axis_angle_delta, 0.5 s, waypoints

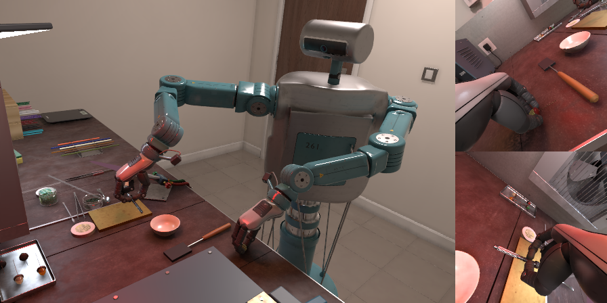R 460 -573 61, 4 -1 -100, 50 -87 3, 0, tips 18 37 107, 22 53 107, 6 44 63. L 536 -252 17, -2 -19 -98, -74 67 -12, 12, tips 15 -32 124, 21 -60 125, 4 -58 125. Camera 1238 -266 569, -92 -6 -39, -9 99 7

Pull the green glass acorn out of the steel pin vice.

right position: 0.0 -0.5 -0.1; rotation: -0.07 -0.04 -1.00 9.3; gripper: 0.1; thumb: 0.1 0.5 -0.2; index: -0.2 -0.6 -0.5; middle: 0.0 0.0 0.0
left position: 0.0 0.0 0.0; gripper: 0.0; thumb: 0.0 -1.0 -0.3; index: -0.1 0.6 -0.2; middle: 0.0 0.3 -0.1
